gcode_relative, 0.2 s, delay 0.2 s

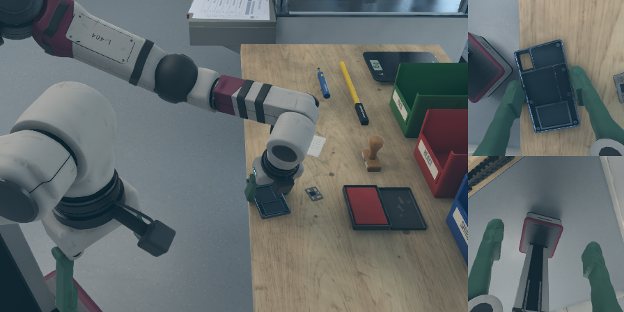R 521 73 227, 0 0 -100, 0 -100 0, 100. L 437 466 18, -32 19 -93, 50 87 0, 60. Camera 826 -41 667, -52 54 -66, 72 70 1

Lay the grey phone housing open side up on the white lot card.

T2 G91 G1 X-3.1 Y7.0 Z6.3 A0.0 B0.0 C-5.7 S48.3
